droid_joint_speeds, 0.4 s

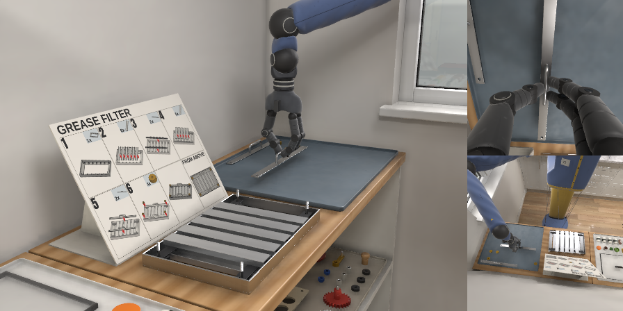R joints 93 48 -112 96 -70 -1 -45, 776 -357 72, 1 0 -100, -100 -7 -1, 2, tips 0 -12 176, 15 12 178, -15 12 178. Torso joints 844. Base. Camera 56 973 488, 54 -80 -28, -83 -56 -1

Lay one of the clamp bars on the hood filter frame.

[0.18, -0.23, -0.08, 0.19, -0.02, 0.09, 0.40, 1.00, 0.000, 0.000, 0.000, 0.000, 0.000, 0.000, 0.000, 0.000, 0.000, -0.002, 0.000, 0.000, 0.002]
